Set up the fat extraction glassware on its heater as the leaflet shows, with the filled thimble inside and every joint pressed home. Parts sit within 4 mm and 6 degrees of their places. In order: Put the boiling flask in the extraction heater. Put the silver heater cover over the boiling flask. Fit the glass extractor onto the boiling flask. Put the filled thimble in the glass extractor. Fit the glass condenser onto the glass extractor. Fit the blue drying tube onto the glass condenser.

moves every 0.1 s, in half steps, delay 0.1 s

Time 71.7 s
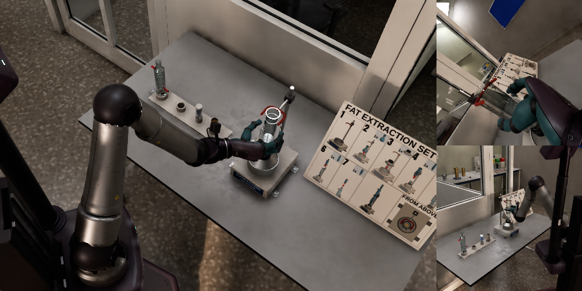C555 R550766447560512579579504439060t515509624i524584625m506584625r490541566l479539560e456688401

R478498468t500499500i500501500m500501500
R469498457
R462500453
R453502456500500500500
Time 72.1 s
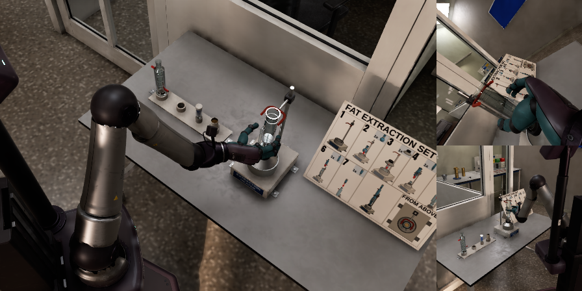C555 R546766443560512579580504439061t515509624i524585625m506585625r490541566l479539560e455686399

R445508468496498502500
R435516492493498503500
R424526516489496505500t500501500
R416532535487496505500
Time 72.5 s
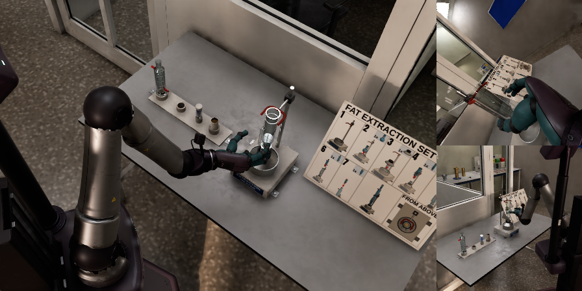C555 R538767438559514579580503440062t515508624i524585625m506585625r490541566l479539560e452683396

R412536544484496506500i500499500m500499500e456506519
R415540551483496508500
R420542554483496508500t500502500
R432548558486496507500t500501500
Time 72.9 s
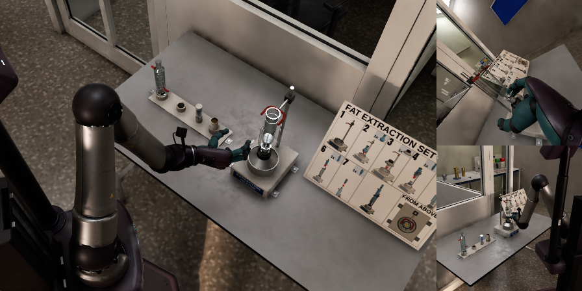C555 R522775446557524579581501442060t515509624i524585625m506585625r490541566l479539560e444685400

R444552561487496508500t500502500
R456558565487498508500t500500501i500499500
R461562568487498508500t500502500
R466562569487498508500t500499500m500499500
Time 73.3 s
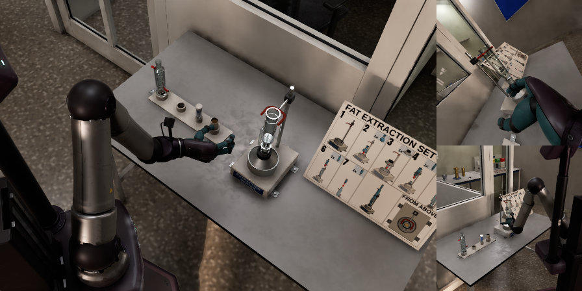C555 R513784456554533578582500443059t515510625i524584625m506584625r490541566l479539560e442690407

R467562570489496509500t500500499
R467562570489496509500t500499500
R469562568489496509500t500501500e490546544
R470556562488498507500i500499500
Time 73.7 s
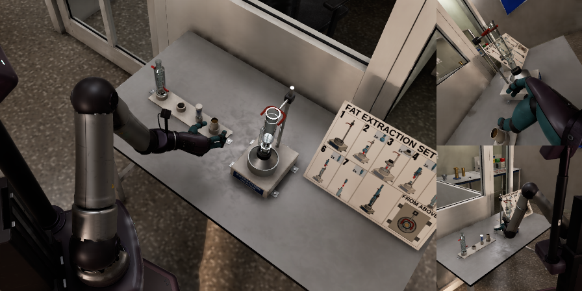C555 R508794467551540576583500444058t515510624i524584625m506584625r490541566l479539560e441695413

R474548553490498508500
R480534537
R488520521
R493510510
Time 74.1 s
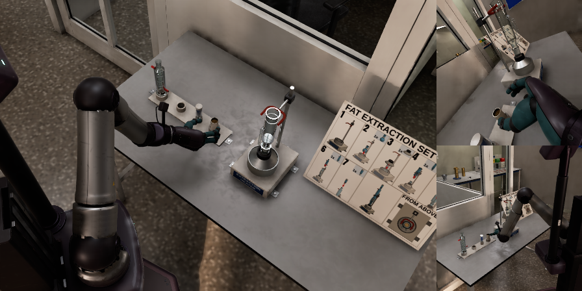C555 R504803476549546574583500445057t515511624i523583625m506584625r490541566l479539560e440702419

hold
hold
hold
hold
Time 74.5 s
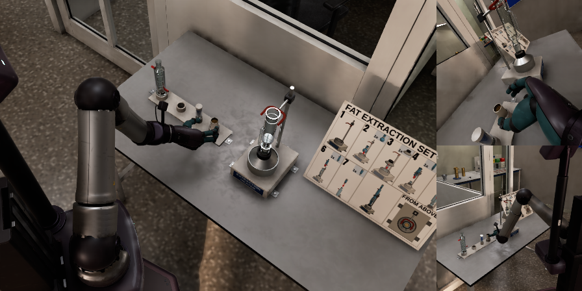C555 R503804478548547574584500445057t515511624i523583625m506584625r490541566l479539560e440703420

R501498498
R503502502t500501500
R509508508t500507500i500496500m500497500r500500499l500500499
R512516515t500503500m500496500r500499500l500499500
R517522521t500511499i500494500m500494499r500500499l500500499
R520528528t500502500i500497500m500496500r500500501l500500501
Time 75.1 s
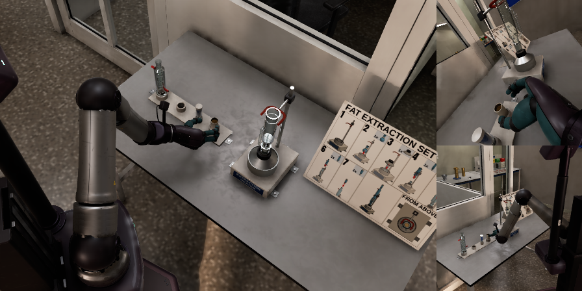C555 R504805479548546574584500445050t515515624i523580625m506581625r490540566l479539559e440705421

R521526529t500507500i500496500m500497500r500500499l500501500
R518522527t501516497i499491499m500492499r500500497l500500498
R514516522t500503500i500498500m500498500r500499500l501500500
R510512517t500495500r500500501l500500501
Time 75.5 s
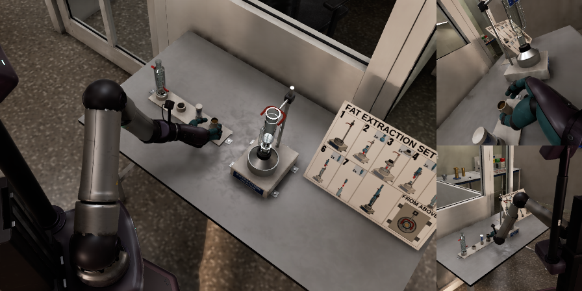C555 R507810484549547574584500445037t515523624i523574625m506576625r490540565l479539559e443710424

R508506510
R506504506
hold
hold
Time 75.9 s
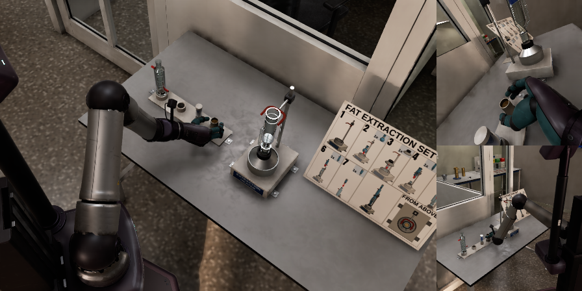C555 R509812487548547574584500445041t515519624i523575625m506575625r490540566l478539560e444713426

hold
Rt500504500i500495500m500496500
hold
Ri500495500m500496500
Rt500503500i500495500m500496500
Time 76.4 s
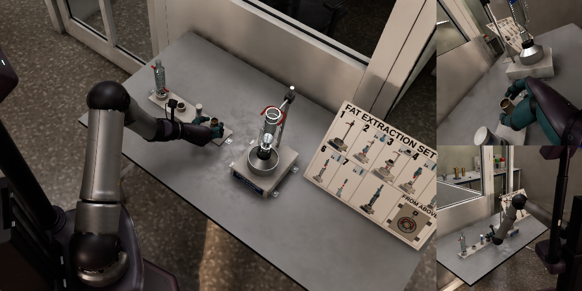C555 R509812487548547574584500445034t515522624i523570625m506572625r490540566l478539560e444713426

Rt500503500i500495500m500496500
Ri500495500m500496500
Rt500503500i500495500m500496500
Rt499503500i500495500m500496500
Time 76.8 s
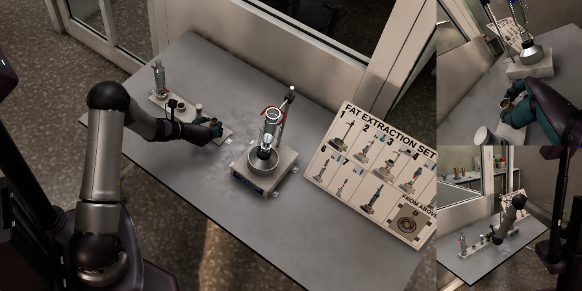C555 R509812487548547574584500445027t516524624i523565625m506568625r490540566l478539560e444713426

Ri500495500m500496501
Rt500499500i500500499m500496500
Rm500495500
Rt500502499i500497499m500499499
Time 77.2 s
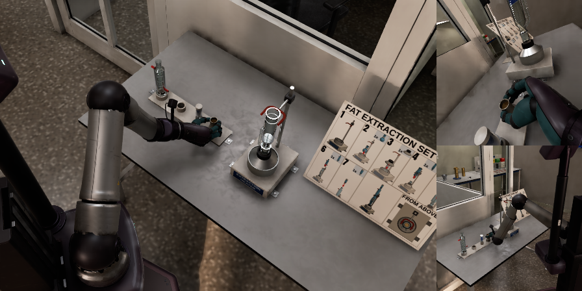C555 R509812487548546574584500445024t515524624i524563625m506563626r490540566l478539560e444713426

Rt500508499i500494500m500498499r500500499l501500499
R498498499t501513498i499492499m500497498r500500497l501500497
hold
Rm500495499r500500497
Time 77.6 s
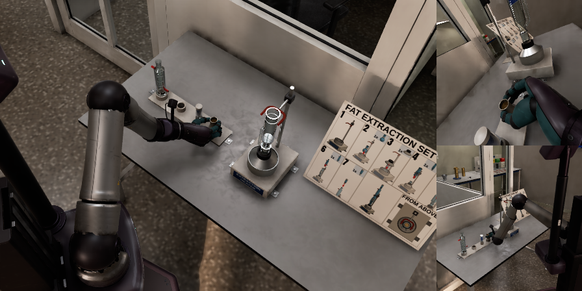C555 R509812487548546574584500445021t515525624i524562626m506563625r490540564l479540558e444713426

Ri499493498r500500497l500500498
Rl500500498
R498496499m500496498r500500497l500500498
R498490499r500501497l501501498
R499480497
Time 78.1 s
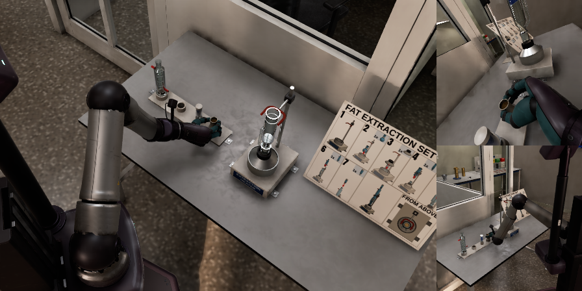C555 R509812487548547574584500445021t515526624i524561626m506563625r490540560l479540555e444712426

R499472497r500501497l500501498
R501464496
R502454494
R505440489i499492498r500501499l500501498
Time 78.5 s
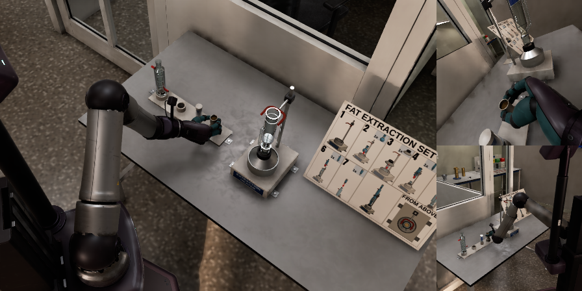C555 R509808487548547574584500445021t515526624i524561626m506563625r490541558l479541553e444710424

R510426482
R511412473e495434446
R512400467r499501499
R514394466498500499500
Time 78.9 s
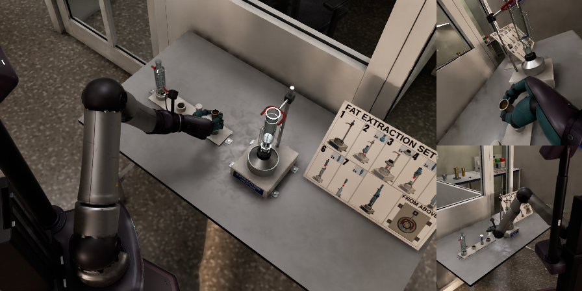C555 R511795484548547574584500445021t515525624i525561626m506563625r490542557l478542551e444698415

R515392464
R516392462
R514390461
R515390460
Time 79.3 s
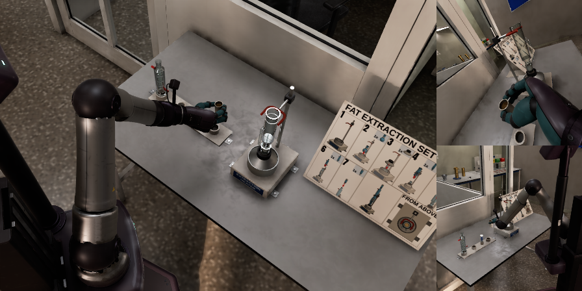C555 R513780479548547574584500445021t515525624i525561626m506562625r490542556l478542551e444689405

R515390460
R514392461
R517392461
R521394461t502511497i498492497m500497499r500501500
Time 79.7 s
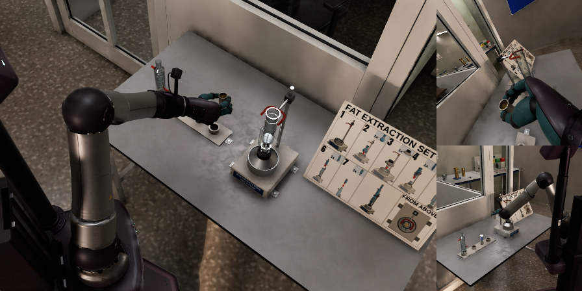C555 R515761472549547574584500445021t515525624i525561626m506562625r489542556l478542551e444679389

R532400459
R546408456
R563416453
R570422453
